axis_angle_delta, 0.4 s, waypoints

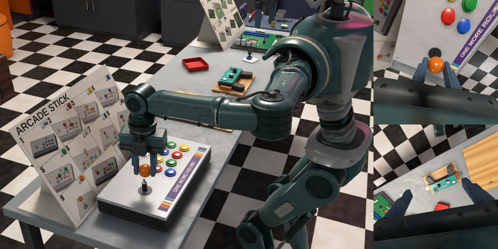R 353 -222 1147, 0 0 -100, 0 100 0, 110. L 266 599 975, 0 0 -100, -89 -45 0, 33. Base. Camera -300 1214 1629, 49 -69 -53, -81 -58 1

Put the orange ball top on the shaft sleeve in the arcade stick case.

right position: 0.0 0.0 0.0
left position: 0.1 0.2 -0.7; rotation: 0.77 -0.15 -0.62 0.3; gripper: 0.0
base: 0.0 0.0 0.0
